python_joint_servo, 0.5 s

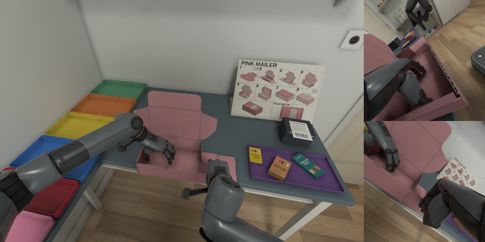R joints 19 35 -62 126 -13 -86 73, 460 -41 855, 19 -1 -98, 98 -1 19, 0, tips 24 44 81, 24 48 124, 6 44 75, -13 40 67. L joints 34 51 -41 93 90 -65 -56, 555 174 798, 1 -1 -100, -9 100 -1, 80, tips 17 1 123, 28 -95 125, 6 -95 124, -17 -95 121. Torso joints 640. Base. Head 9 41. Camera 129 13 1403, 75 11 -66, 15 -99 0
right.servo_j([0.326, 0.612, -1.082, 2.192, -0.233, -1.507, 1.276])
right.gripper.move(0.000)
right.move_thumb(0.024, 0.044, 0.081)
right.move_index(0.024, 0.048, 0.124)
right.move_middle(0.006, 0.044, 0.075)
right.move_ring(-0.013, 0.040, 0.067)
left.servo_j([0.593, 0.890, -0.712, 1.620, 1.573, -1.130, -0.973])
left.gripper.move(0.080)
left.move_thumb(0.017, 0.001, 0.123)
left.move_index(0.028, -0.095, 0.125)
left.move_middle(0.006, -0.095, 0.124)
left.move_ring(-0.017, -0.095, 0.121)
torso.move(0.640)
base.move(0.000, 0.000, 0.000)
head.move(0.150, 0.720)

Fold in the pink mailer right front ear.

right.servo_j([0.369, 0.583, -1.041, 2.084, -0.169, -1.443, 1.256])
right.move_thumb(0.023, 0.045, 0.081)
right.move_index(0.024, 0.047, 0.124)
left.servo_j([0.598, 0.870, -0.731, 1.585, 1.564, -1.129, -0.980])
left.gripper.move(0.082)
left.move_thumb(0.017, -0.001, 0.124)
left.move_middle(0.006, -0.104, 0.126)
head.move(0.151, 0.720)
